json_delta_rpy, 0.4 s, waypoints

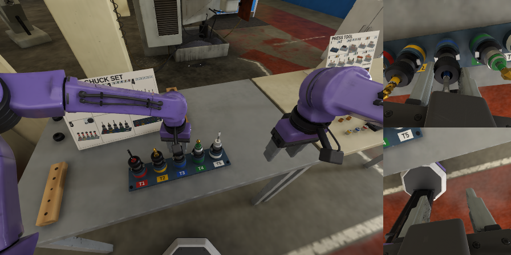R 356 -248 1103, 1 0 -100, 19 -98 0, 59. L 449 51 987, 0 0 -100, -6 -100 0, 40. Base. Head 0 49. Camera 129 0 1471, 66 0 -75, 0 -100 0

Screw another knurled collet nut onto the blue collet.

{"right": {"position": {"x": -0.1, "y": 0.2, "z": 0.4}, "rotation": {"roll": -0.2, "pitch": 0.1, "yaw": 0.9}}, "left": {"position": {"x": 0.3, "y": 0.9, "z": -3.6}, "rotation": {"roll": 0.3, "pitch": -0.1, "yaw": -0.2}, "grip": 0.32}, "base": {"forward": 0.0, "left": 0.0, "turn_left": -0.1}}
